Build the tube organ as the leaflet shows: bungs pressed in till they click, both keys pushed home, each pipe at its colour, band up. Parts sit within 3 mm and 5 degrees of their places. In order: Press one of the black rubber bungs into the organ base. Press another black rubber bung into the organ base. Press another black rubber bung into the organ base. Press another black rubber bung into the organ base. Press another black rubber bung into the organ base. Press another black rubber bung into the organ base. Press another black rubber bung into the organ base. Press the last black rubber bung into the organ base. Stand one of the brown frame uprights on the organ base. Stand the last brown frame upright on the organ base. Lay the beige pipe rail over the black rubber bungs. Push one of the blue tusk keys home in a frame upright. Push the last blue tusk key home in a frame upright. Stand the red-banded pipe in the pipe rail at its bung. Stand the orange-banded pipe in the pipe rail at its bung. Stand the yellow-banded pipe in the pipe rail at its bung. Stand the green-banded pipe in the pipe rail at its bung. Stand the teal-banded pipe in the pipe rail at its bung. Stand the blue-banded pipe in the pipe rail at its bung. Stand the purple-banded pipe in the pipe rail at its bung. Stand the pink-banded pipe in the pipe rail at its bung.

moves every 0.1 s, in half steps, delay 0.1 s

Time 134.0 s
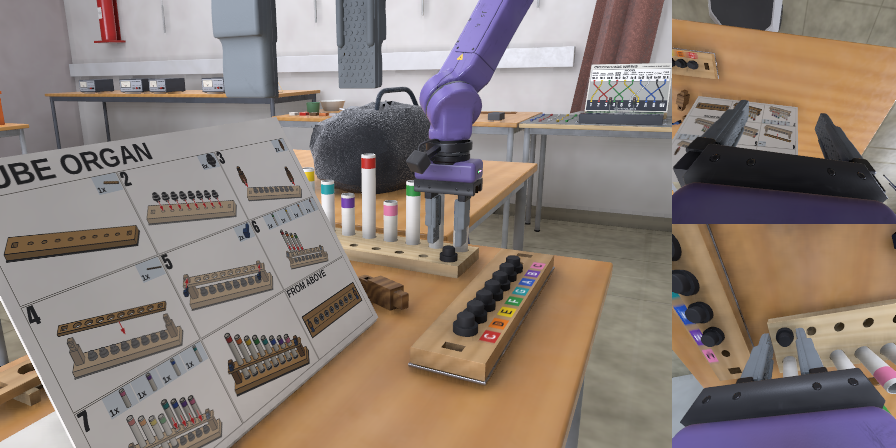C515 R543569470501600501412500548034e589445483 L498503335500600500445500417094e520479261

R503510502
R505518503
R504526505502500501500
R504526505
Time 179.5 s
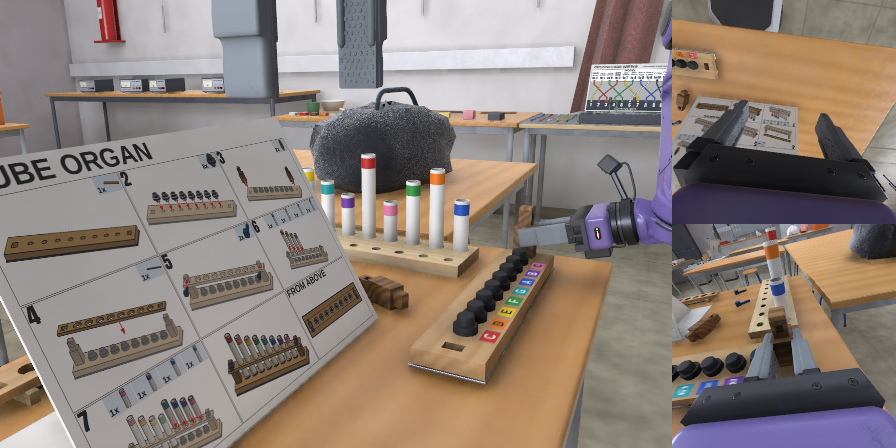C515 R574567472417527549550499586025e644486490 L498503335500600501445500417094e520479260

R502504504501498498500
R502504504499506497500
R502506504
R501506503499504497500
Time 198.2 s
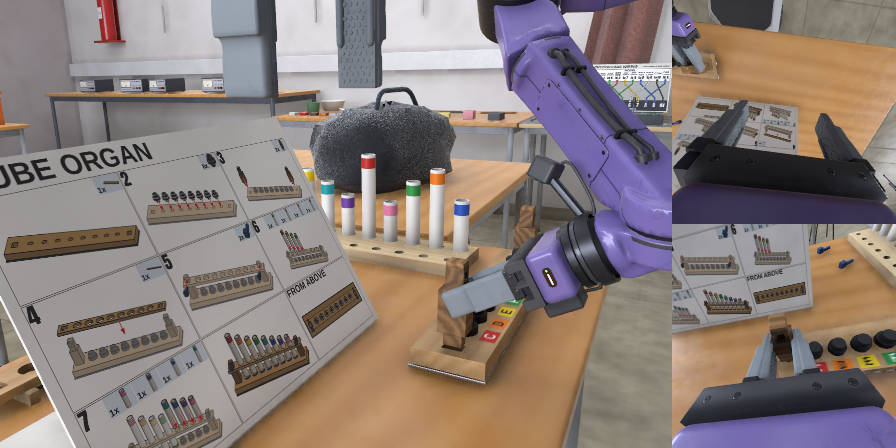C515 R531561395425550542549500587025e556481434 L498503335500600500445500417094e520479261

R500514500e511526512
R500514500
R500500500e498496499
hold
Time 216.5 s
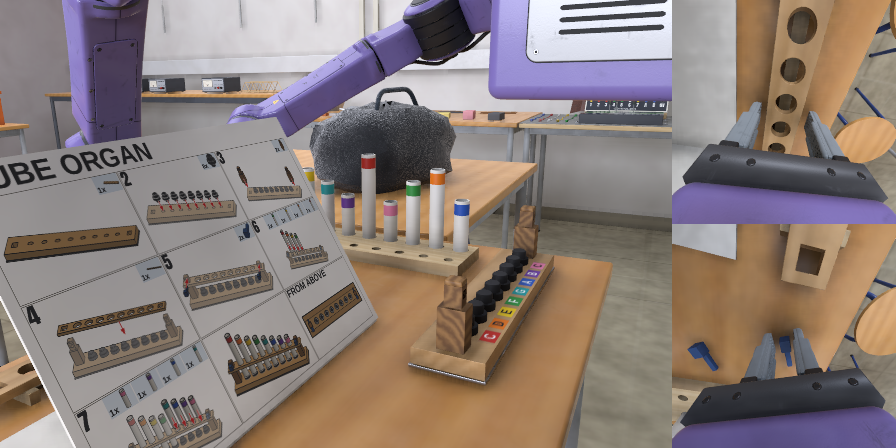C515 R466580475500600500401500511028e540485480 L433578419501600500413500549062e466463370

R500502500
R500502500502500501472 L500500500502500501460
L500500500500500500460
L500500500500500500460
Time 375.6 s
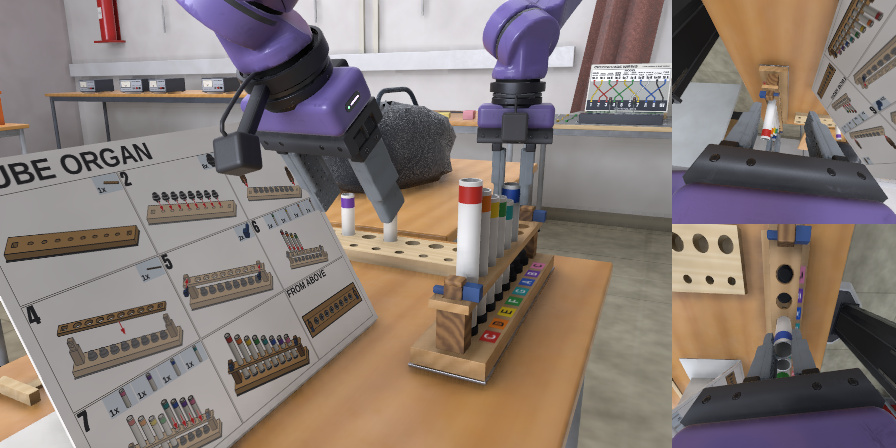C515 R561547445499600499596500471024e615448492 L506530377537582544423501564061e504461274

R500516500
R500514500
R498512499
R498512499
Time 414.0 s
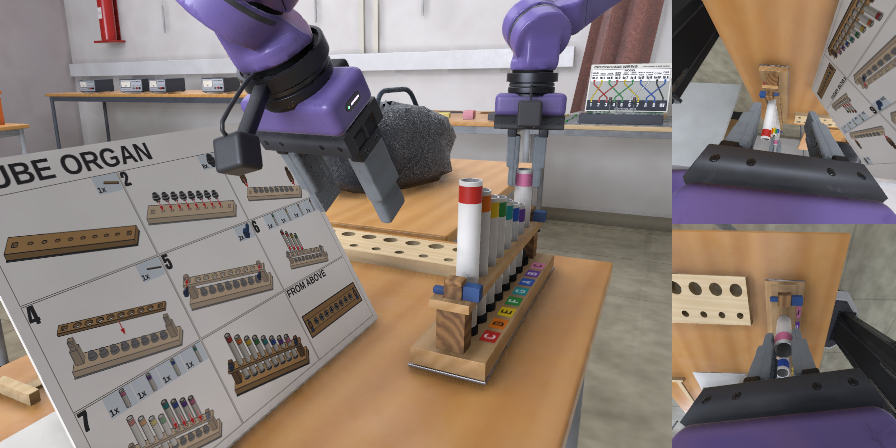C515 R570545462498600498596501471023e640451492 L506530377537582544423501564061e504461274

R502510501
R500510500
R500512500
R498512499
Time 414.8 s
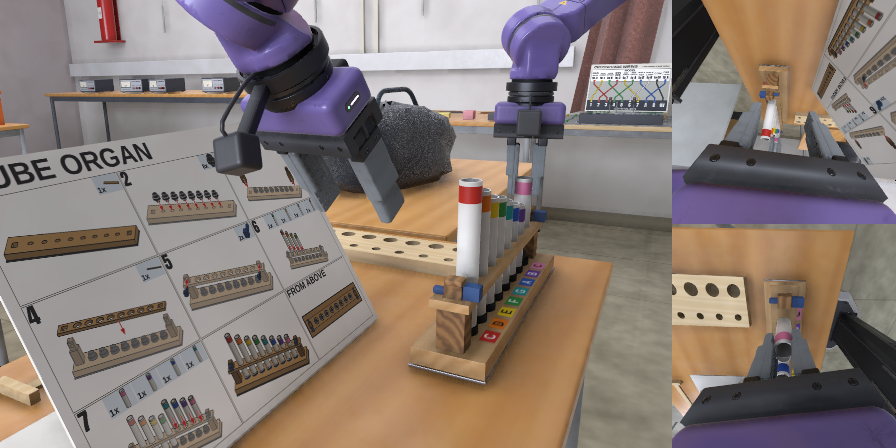C515 R570548462498600498596501471023e638452493 L506530377537582544423501564061e504461274

R501516498
R501516498
R500516500
R502516501
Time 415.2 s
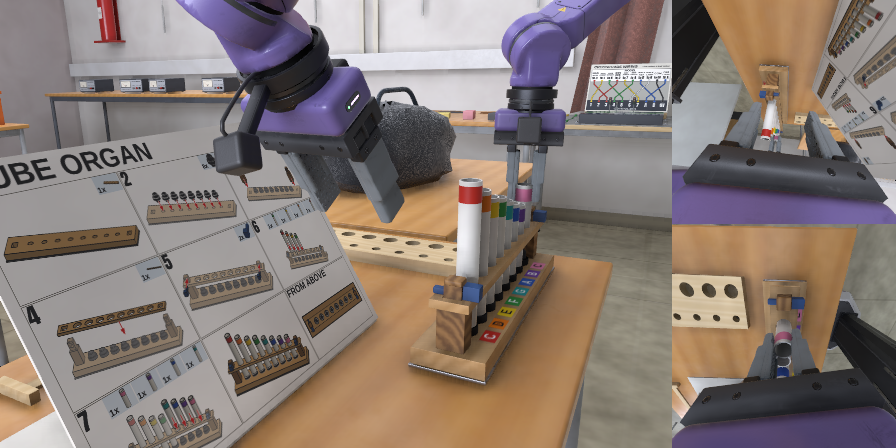C515 R570551462498600498596502471023e636453493 L506530377537582544423501564061e504461274

R502514501
hold
hold
hold
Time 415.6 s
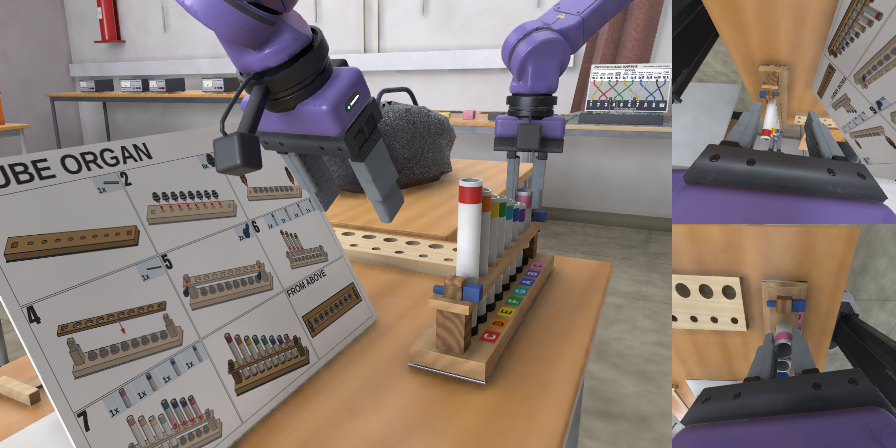C515 R571553462498600498596502471023e636453493 L506530377537582544423501564061e504461274

R500500500
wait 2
R500502500
R500504500
R500506500
R500508500
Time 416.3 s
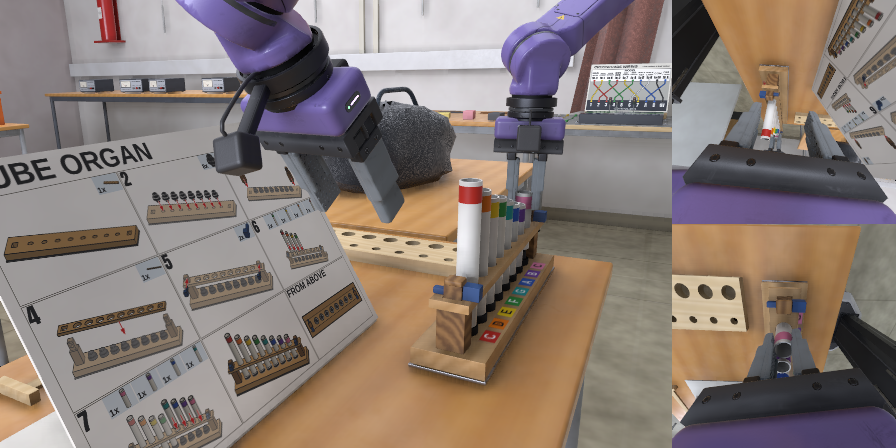C515 R571553462498600498596502471023e635453493 L506530377537582544423501564061e504461274

R500508500
R502508501
R502506501
R502506501
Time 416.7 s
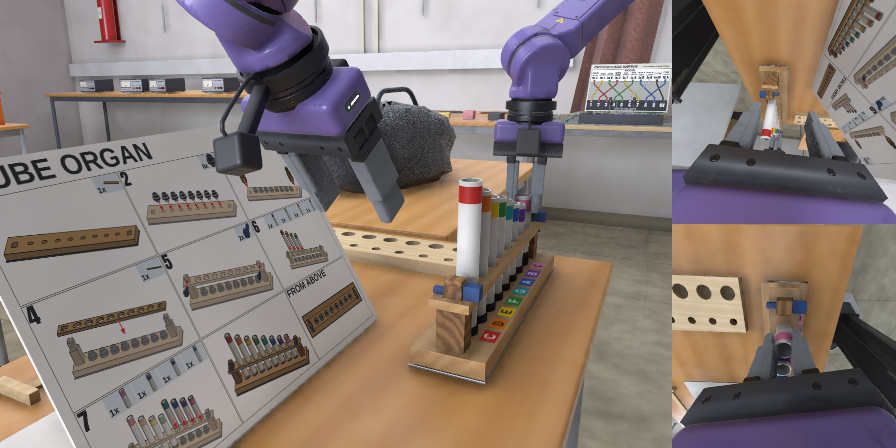C515 R571555462498600498596502471023e635454494 L506530377537582544423501564061e504461274

R500508500
R500510500
R500512500
R500510500
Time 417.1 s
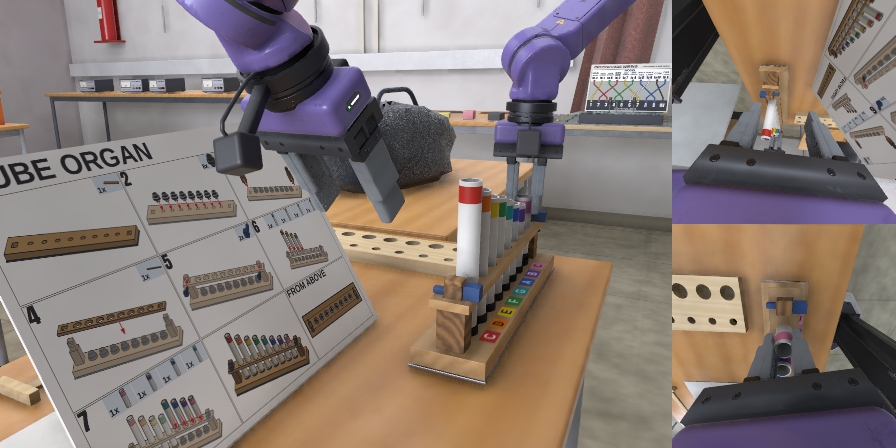C515 R571555462497600498596502471023e635454494 L506530377537582544423500564061e504461274

R500508500
R501508498
R500508500
R500508500
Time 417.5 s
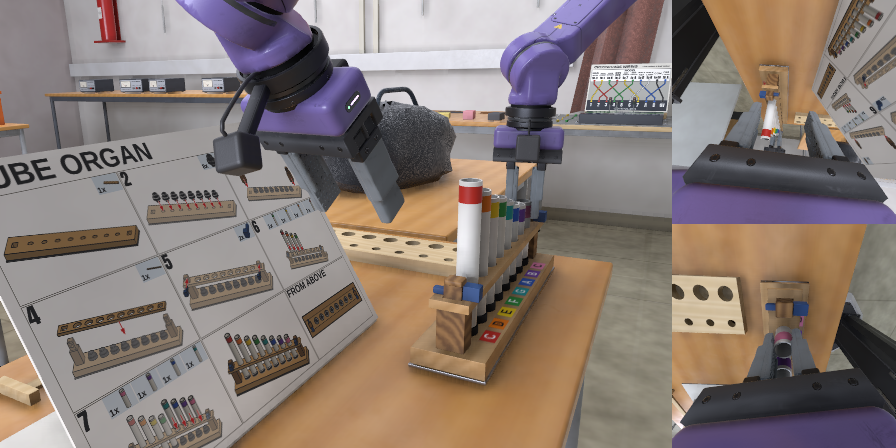C515 R570557462498600498596502471023e633454494 L506530377537582544423501564061e504461274

R500508500
R501510498
R501512498
R501514498
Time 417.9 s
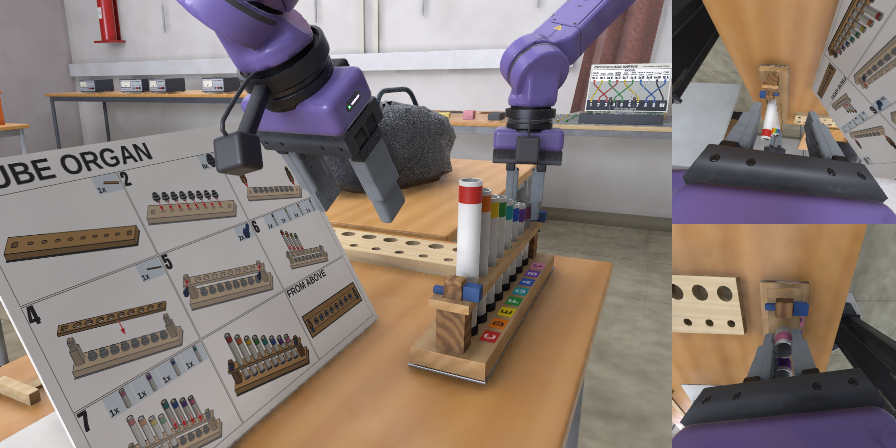C515 R570557462498600498596501471023e633454494 L506530377537582544423500564061e504461274

R499500502
R500500500
hold
hold
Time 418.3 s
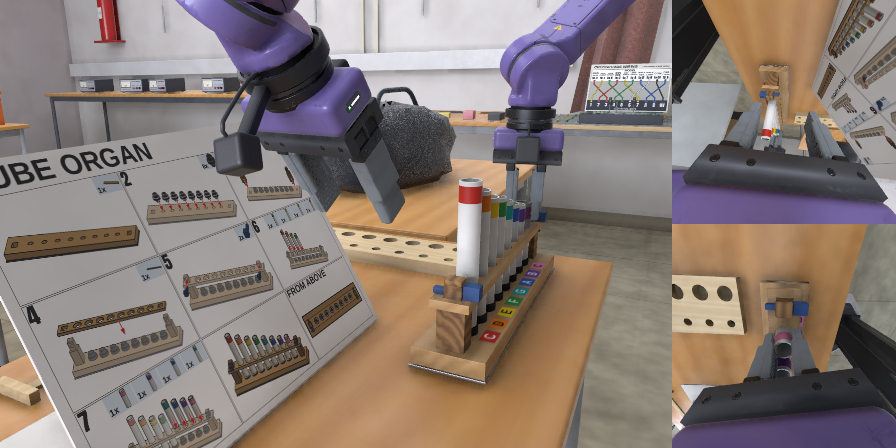C515 R570557462498600498596501471023e633454494 L506530377537582544423501564061e504461274

hold
hold
R500500500500500500515
R500500500498500499511
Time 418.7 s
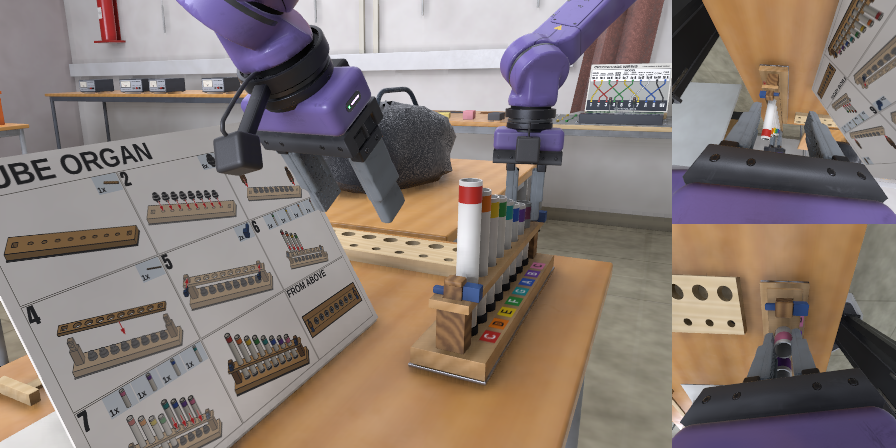C515 R570557462498600498596502471023e633454494 L506530377537582544423501564061e504461274

hold
hold
R500498500
R500488500
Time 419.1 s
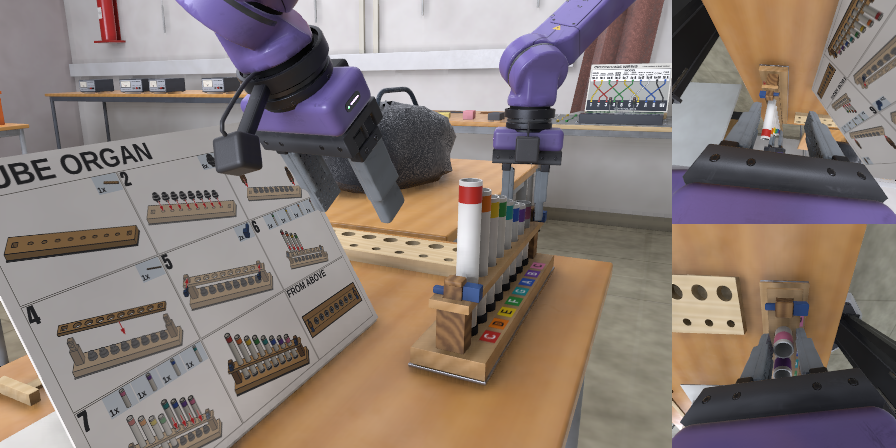C515 R570557462498600497596501471034e633454494 L506530377537582544423501564061e504461274

R500476500
R499460502
R496446502
R489428509
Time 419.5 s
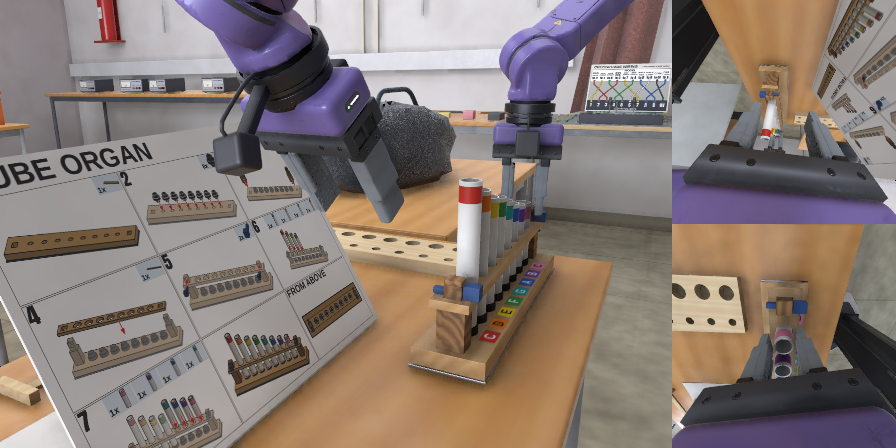C515 R570555462498600497596501471034e634453494 L506530377537582544423501564061e504461274

R480416518500500500505
R466410528
R456412535500500500510
R448416540
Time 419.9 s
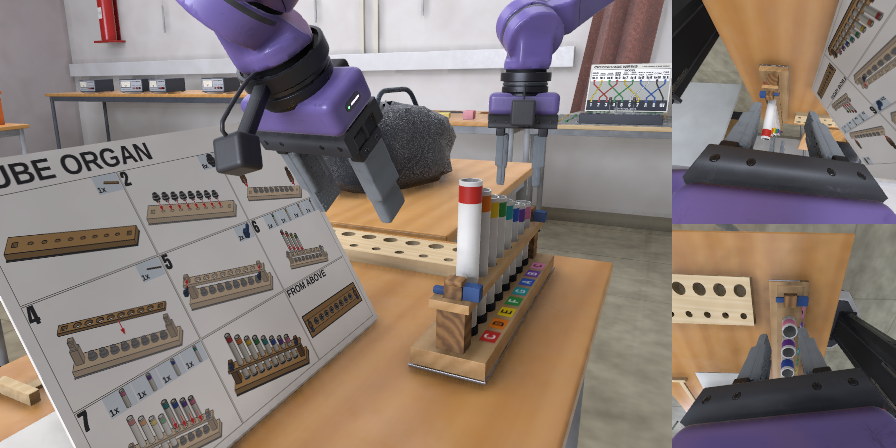C515 R568543464498600497596501471039e639450492 L506530377537582544423501564061e504461274

R448422540500500500510
R455430537
R463440533500500500511
R470454526
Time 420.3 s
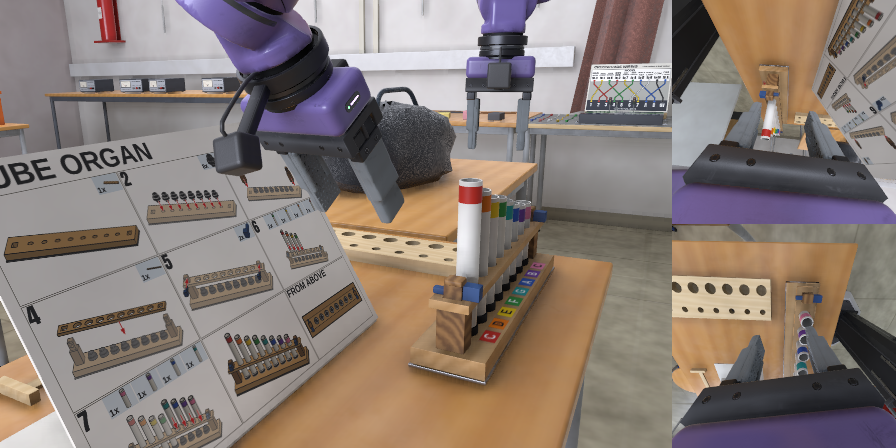C515 R560531470498600497596501471059e637445491 L506530377537582544423501564061e504461274

R478468518
hold
R494492505
hold
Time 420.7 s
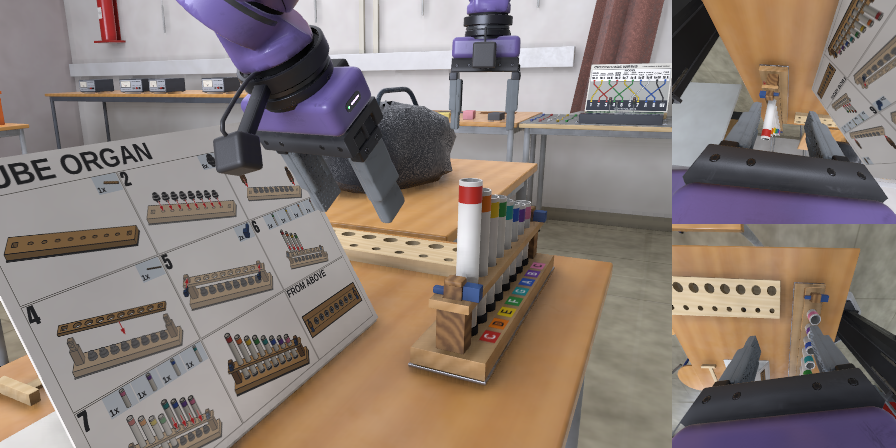C515 R556524473498600497596501471070e635443491 L506530377537582544423501564061e504461274

hold
hold
R500500500
hold
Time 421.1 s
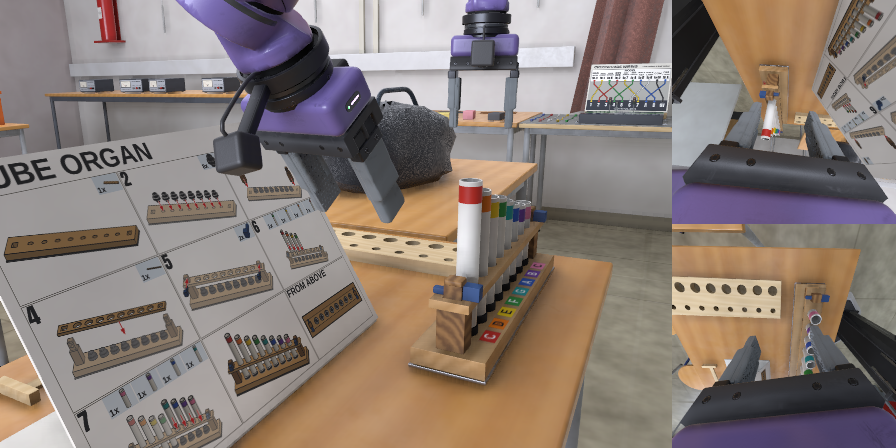C515 R556524474498600497596501471070e635443491 L506530377537582544423501564061e504461274

hold
hold
hold
hold
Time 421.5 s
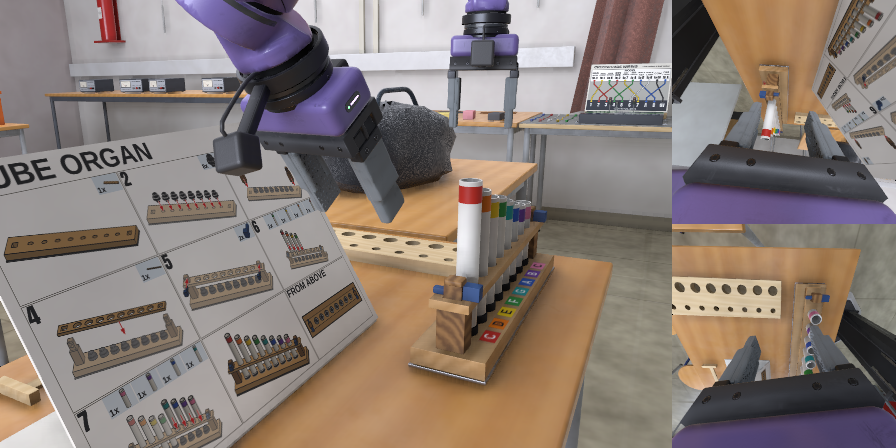C515 R556524474498600497596501471070e635443491 L506530377537582544423501564061e504461274

done
